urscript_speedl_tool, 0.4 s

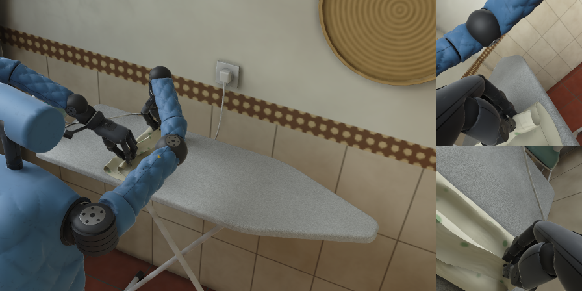R -127 998 1552, 45 90 0, -75 37 55, 0, tips 15 45 122, 24 57 124, 6 65 124, -13 56 121. L -222 996 1360, 32 94 6, -89 28 34, 0, tips 16 -47 120, 25 -59 125, 6 -60 126, -13 -51 122. Camera 1930, 4 56 83, 100 -7 0

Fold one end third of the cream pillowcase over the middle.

speedl(in_tool([0.015, 0.043, 0.029, 0.06, -0.07, 0.01]), a=5) # right
rq_move(255) # right
set_thumb([0.000, 0.000, 0.000]) # right
set_index([0.000, 0.000, 0.000]) # right
set_middle([0.000, 0.000, 0.000]) # right
set_ring([0.000, 0.000, 0.000]) # right
speedl(in_tool([0.004, 0.040, 0.041, 0.00, -0.07, -0.04]), a=5) # left
rq_move(255) # left
set_thumb([0.000, 0.000, 0.000]) # left
set_index([0.000, 0.000, 0.000]) # left
set_middle([0.000, 0.000, 0.000]) # left
set_ring([0.000, 0.002, 0.000]) # left
